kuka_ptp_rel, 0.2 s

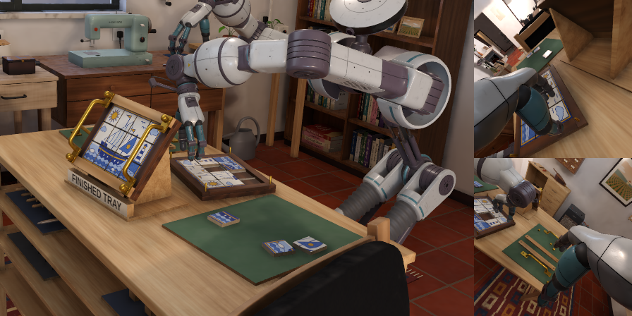R joints 13 91 58 123 95 -84 24, 560 -430 294, 0 0 -100, 98 21 0, 119, tips 21 -14 152, 30 130 154, 6 130 155. L joints 143 5 -112 83 96 -108 154, 754 -61 68, -3 1 -100, -12 -99 0, 68, tips 21 -14 153, 30 -102 155, 5 -102 155. Torso joints 287. Base. Camera 1640 1587 693, -51 -79 -32, -85 52 8

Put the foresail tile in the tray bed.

R: PTP_REL {A1 0.14, A2 0.13, A3 0.14, A4 -0.10, A5 0.16, A6 -0.12, A7 0.02}
L: PTP_REL {A1 1.15, A2 1.15, A3 0.05, A4 1.16, A5 0.60, A6 -0.30, A7 -0.03}
L: GRIP(68.7)
SET_torso({t1 -2.0})
